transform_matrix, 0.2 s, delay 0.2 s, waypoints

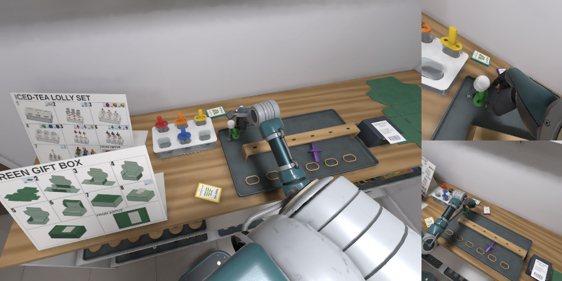R 460 -432 973, 5 9 -100, 89 -47 0, 21, tips 15 21 125, 15 72 126, 6 43 74, -10 40 66, -21 39 60. Base. Head -34 54. Camera 112 -46 1589, 48 -33 -82, -57 -82 0
matrix: 0.463 0.885 0.046 0.460 0.881 -0.466 0.086 -0.432 0.098 0.001 -0.995 0.973; gripper: 0.021; thumb: 0.015 0.021 0.125; index: 0.015 0.072 0.126; middle: 0.006 0.043 0.074; ring: -0.010 0.040 0.066; little: -0.021 0.039 0.060
base: 0.000 0.000 0.000
head: -0.601 0.950

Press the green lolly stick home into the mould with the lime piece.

matrix: 0.475 0.878 0.050 0.464 0.874 -0.478 0.084 -0.419 0.098 0.004 -0.995 0.966; index: 0.015 0.072 0.125; middle: 0.007 0.043 0.074
